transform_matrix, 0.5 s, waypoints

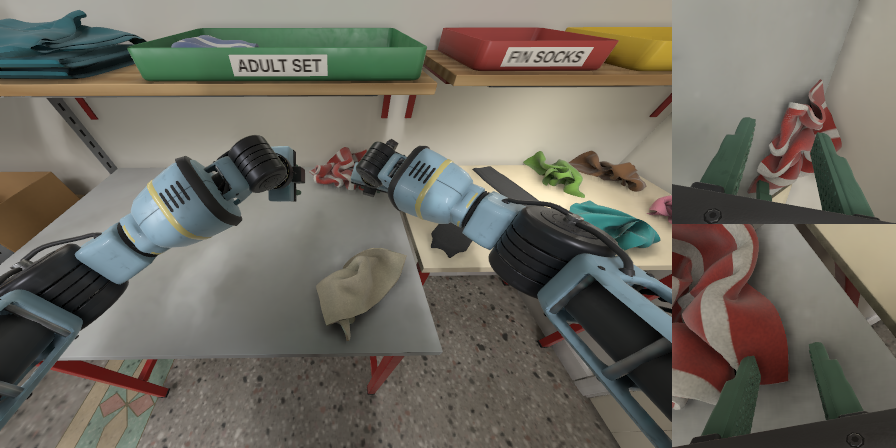R 790 -107 779, 65 -9 -76, -28 -95 -12, 40. L 711 103 854, 73 -12 -67, 67 0 74, 45. Base. Head 0 46. Camera 230 0 1191, 70 0 -72, 0 -100 0
right matrix: 0.710 -0.281 0.646 0.790 -0.293 -0.952 -0.092 -0.107 0.641 -0.124 -0.758 0.779; gripper: 0.040
left matrix: 0.088 0.675 0.733 0.711 0.992 0.005 -0.124 0.103 -0.087 0.738 -0.669 0.854; gripper: 0.045
base: 0.000 0.000 0.000
head: 0.002 0.799

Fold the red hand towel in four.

right matrix: 0.712 -0.281 0.643 0.791 -0.296 -0.951 -0.089 -0.104 0.637 -0.127 -0.761 0.774; gripper: 0.030
left matrix: 0.088 0.673 0.734 0.711 0.992 0.006 -0.124 0.103 -0.088 0.739 -0.667 0.854
base: 0.000 0.000 -0.001
head: 0.002 0.800
